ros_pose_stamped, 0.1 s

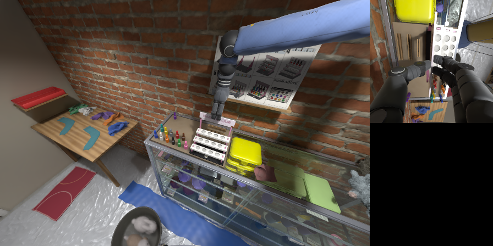R 705 -190 1341, -8 2 -100, -91 42 8, 0, tips 0 -11 175, 15 11 177, -15 11 177. Base. Head 0 40. Camera 143 -7 1768, 76 0 -65, 0 -100 0
pose: {position: {x: 0.7047, y: -0.1900, z: 1.3415}, orientation: {x: 0.539, y: -0.841, z: -0.029, w: 0.027}}
gripper: {position: 0.0000}
thumb: {thumb_x: 0.0000, thumb_y: -0.0106, thumb_z: 0.1746}
index: {index_x: 0.0152, index_y: 0.0114, index_z: 0.1769}
middle: {middle_x: -0.0152, middle_y: 0.0112, middle_z: 0.1769}
base: {forward: 0.0000, left: 0.0000, turn_left: 0.000}
head: {pan: 0.000, tilt: 0.701}

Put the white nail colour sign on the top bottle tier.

pose: {position: {x: 0.7041, y: -0.1895, z: 1.3361}, orientation: {x: 0.539, y: -0.841, z: -0.031, w: 0.028}}
thumb: {thumb_x: 0.0000, thumb_y: -0.0041, thumb_z: 0.1721}
index: {index_x: 0.0152, index_y: 0.0044, index_z: 0.1740}
middle: {middle_x: -0.0152, middle_y: 0.0042, middle_z: 0.1740}
base: {forward: -0.0001, left: 0.0000, turn_left: 0.000}
head: {pan: 0.002, tilt: 0.701}
